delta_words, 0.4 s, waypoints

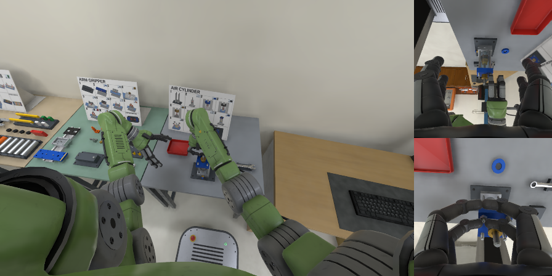R -37 685 404, 0 100 0, 100 0 -7, 0, tips 18 -7 130, 18 6 130, -18 10 130, -18 -9 130. L -216 638 378, 64 76 -10, 15 0 99, 126, tips 18 74 147, 18 -74 147, -18 -74 147, -18 74 147. Base. Camera 839, 0 81 59, 100 0 0

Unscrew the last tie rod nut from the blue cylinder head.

R left 4 near 1 ccw 14t500505496i500490494m500490496r500511495 L right 0 B500500500
